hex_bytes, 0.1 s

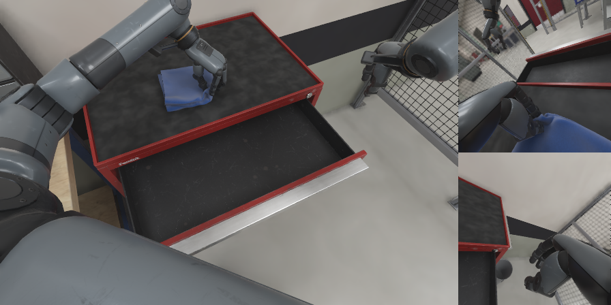R 325 381 430, 4 99 13, 28 -14 95, 26, tips 17 25 123, 25 68 125, 6 68 125, -14 68 121. L -51 482 519, -1 100 0, -96 -1 29, 4, tips 16 -29 124, 24 -50 125, 6 -50 125, -13 -48 121. Camera 1473, 0 84 54, 100 0 0

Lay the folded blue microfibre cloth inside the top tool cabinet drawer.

800800800800800800B9F8008008008008008008008008008008008007FE80173E800800800FFF800800800800800800800800800800800800
